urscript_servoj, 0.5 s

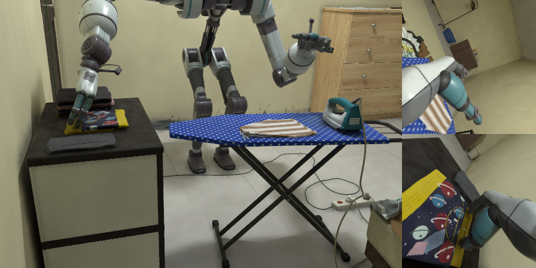R joints -37 122 31 64 72 -22 29, 851 -776 671, -2 -42 -91, 100 -7 1, 80, tips 21 8 153, 30 108 155, 6 108 154. L joints 43 22 -2 126 35 -37 97, 755 170 904, 52 -84 14, -85 -50 16, 119, tips 21 13 152, 30 -130 154, 6 -130 154. Torso joints 260. Camera 2141 -718 1082, -89 27 -36, 28 96 2
servoj([-0.6374, 2.1328, 0.5423, 1.1170, 1.2486, -0.3842, 0.5146]) # right
rq_move(84) # right
set_thumb([0.021, 0.008, 0.153]) # right
set_index([0.030, 0.108, 0.155]) # right
set_middle([0.006, 0.108, 0.154]) # right
servoj([0.7443, 0.3826, -0.0284, 2.1923, 0.6191, -0.6405, 1.6859]) # left
rq_move(0) # left
set_thumb([0.021, 0.013, 0.152]) # left
set_index([0.030, -0.130, 0.154]) # left
set_middle([0.006, -0.130, 0.154]) # left
set_torso([0.260])

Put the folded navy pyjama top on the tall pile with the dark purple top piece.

servoj([-0.5955, 2.1317, 0.5591, 1.2760, 1.0222, -0.4918, 0.7552]) # right
set_thumb([0.022, 0.008, 0.153]) # right
